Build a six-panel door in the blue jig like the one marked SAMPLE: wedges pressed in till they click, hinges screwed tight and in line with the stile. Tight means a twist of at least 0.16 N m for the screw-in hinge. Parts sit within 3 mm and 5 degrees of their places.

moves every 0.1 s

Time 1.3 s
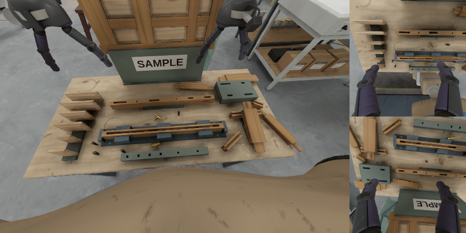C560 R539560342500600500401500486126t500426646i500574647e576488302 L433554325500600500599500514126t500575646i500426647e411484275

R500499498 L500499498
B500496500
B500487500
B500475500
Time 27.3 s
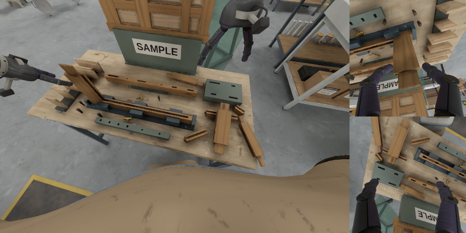C561 R540559336501600500401500486126t500426646i500574647e581486295 L388585336509586550411485543060t500538646i500461647e366521244

L484549473484527521500t500489500i500512500
L484547474484526519500t500493499i500511498
L491529483490516512500t500497500i500504500e515499531
L498510491496506505500t500493499i500510498
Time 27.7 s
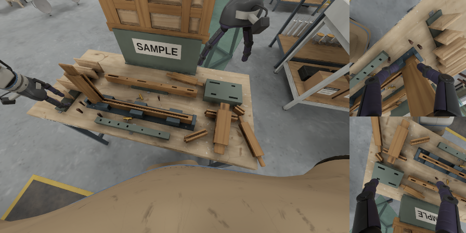C561 R540559336501600500401501486126t500426646i500574647e582486295 L381603327500595530435477573039t500529645i500473646e368522250

Lt500484496i500522493
Lt500497500i500505499
Lt500505501i500493502
hold
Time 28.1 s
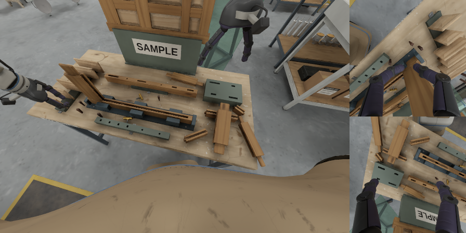C561 R540559336501600500401500486126t500426646i500574647e582486295 L381603326500596530436477573024t500522645i500482644e368522250

Lt500505501
R501500495 L502497498e509506520
R501493495e482498507 L502491498e507509519
R501486494e482490507 L502484497e507507518
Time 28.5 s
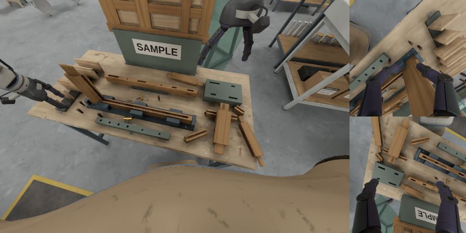C561 R540559336501600500401500486126t500426646i500574647e581486295 L381603327499596530436477573037t500527646i500473646e368525250

R502482494e482485507 L502479496e508503519
R502484495e481487508 L502481496e509503519
R502490495e481494509 L502488497e510507520
R501499495 Le511510521
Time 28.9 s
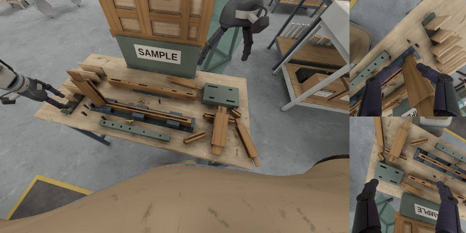C561 R540559337500600500401500486126t500426646i500574647e581486295 L381603327500596530436477573037t500527646i500473646e367533251

Re481507508 L503500497e510509520
hold
hold
L502498498
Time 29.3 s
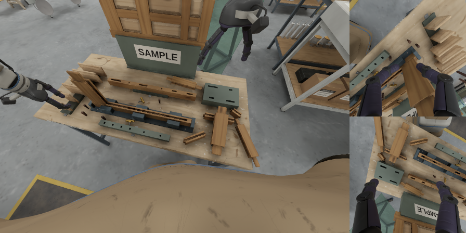C561 R540559337500600500401500486126t500426646i500574647e581486295 L381603327500596529436477573037t500527646i500473646e367535251

B500503498
B502511491
B505523480
B508536468
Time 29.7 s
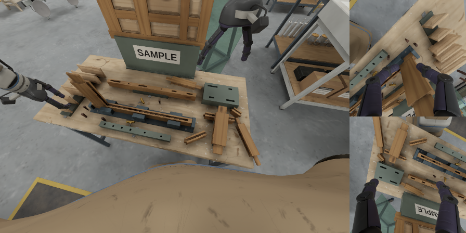C561 R539559337500600500401500486126t500426646i500574647e580486295 L381603327499596529436477573037t500527646i500473646e366535251

B511548458
B514556451
B515560446
B516563444
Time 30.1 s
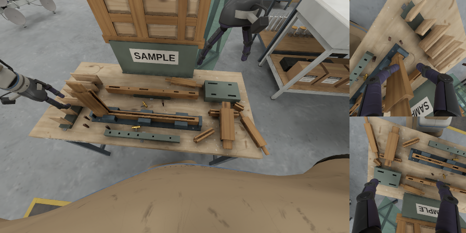C561 R540559337501600500401501486126t500426646i500574647e581486295 L381603327500596529436477573037t500527646i500473646e368535252

B516564443
B515560448
B513553454
B510544462
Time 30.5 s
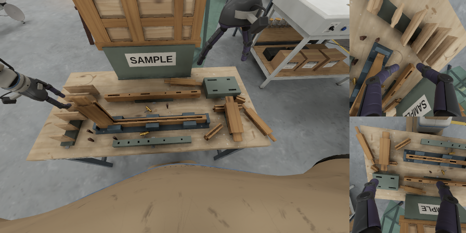C561 R540559337501600499401501486126t500426646i500574647e582486295 L382604327500596529436477573037t500527646i500473646e369535252

B507531472
B504517485
hold
hold
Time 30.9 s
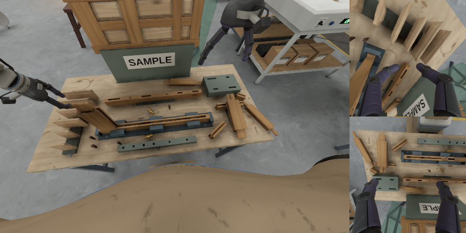C561 R541559337500600500401500486126t500426646i500574647e583486294 L382603327499596529436477573037t500527646i500473646e368535251

hold
hold
R499503494
hold
